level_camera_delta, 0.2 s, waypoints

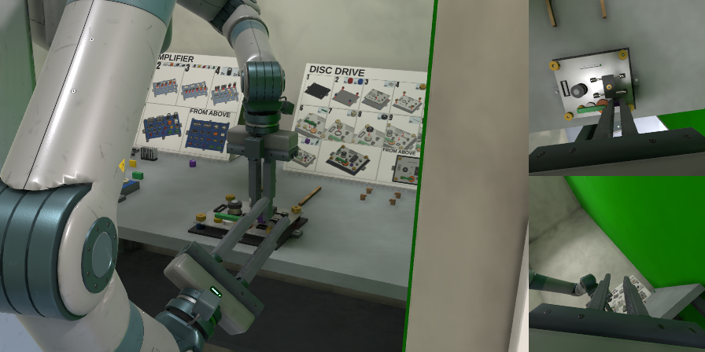R 12 343 851, 54 -46 71, 72 69 -10, 30. L 0 457 1150, 0 100 0, 91 -1 -42, 13. Base. Camera 512, 0 31 95, 100 -1 0

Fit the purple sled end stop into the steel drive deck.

R500500500500500500500 L500508500500500500487 B500500500
